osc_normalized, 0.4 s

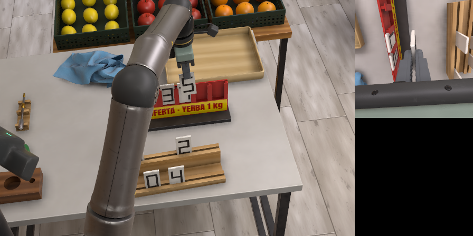R 553 -264 249, -1 -6 -100, -100 1 1, 5. Camera -630 -139 1356, 68 -5 -74, -13 -99 -6

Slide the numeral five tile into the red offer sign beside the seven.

[0.328, -0.241, -0.052, -0.021, 0.000, -0.014, 1.00]
